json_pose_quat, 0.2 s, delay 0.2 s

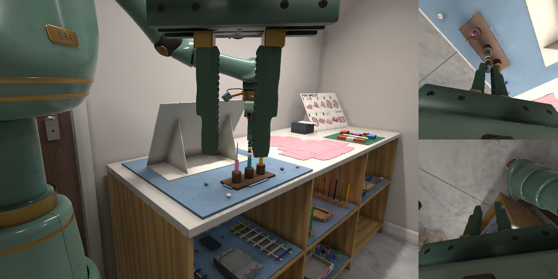R 417 -168 1102, 0 0 -100, -100 -8 0, 26. L 420 475 966, 0 1 -100, -3 100 1, 12. Base. Camera 430 -345 1142, -18 96 -23, 98 18 0
{"right": {"position": [0.417, -0.168, 1.102], "rotation": [0.002, 0.734, -0.680, 0.000], "gripper": 0.026}, "left": {"position": [0.420, 0.475, 0.966], "rotation": [0.000, -0.017, 1.000, 0.004], "gripper": 0.012}, "base": [0.000, 0.000, 0.000]}

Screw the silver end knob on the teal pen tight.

{"right": {"position": [0.417, -0.169, 1.102]}, "left": {"position": [0.419, 0.475, 0.966], "gripper": 0.027}}
